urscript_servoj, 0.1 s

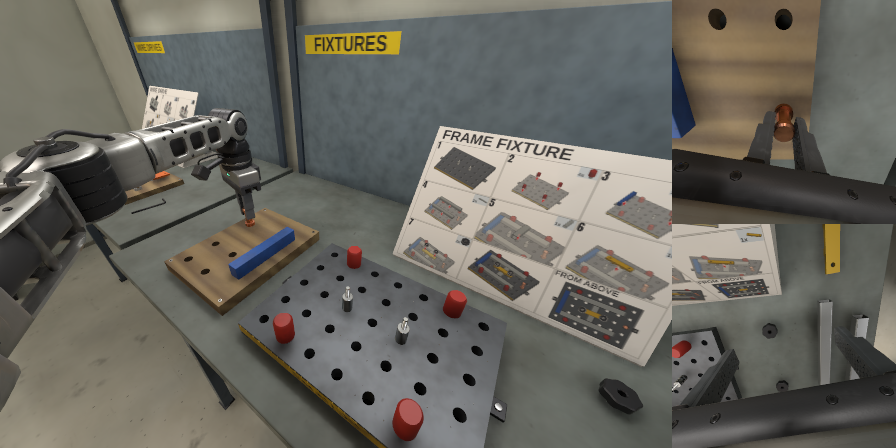R joints 140 57 -127 93 -65 96 -139, 432 -340 216, 0 0 -100, -20 -98 0, 110. L joints 93 43 -94 46 93 -91 -27, 569 417 64, 0 0 -100, 50 87 0, 21. Torso joints 356. Base. Head 19 34. Camera 124 29 398, 78 27 -56, 32 -95 0
servoj([2.4445, 0.9905, -2.2191, 1.6252, -1.1285, 1.6687, -2.4345]) # right
rq_move(0) # right
servoj([1.6218, 0.7505, -1.6332, 0.7995, 1.6145, -1.5803, -0.4766]) # left
rq_move(206) # left
set_torso([0.356])
set_base([0.000, 0.000, 0.0000])
set_head([0.3303, 0.5958])

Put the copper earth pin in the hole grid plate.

servoj([1.6281, 0.7527, -1.6317, 0.8037, 1.6142, -1.5879, -0.4741]) # left
rq_move(232) # left
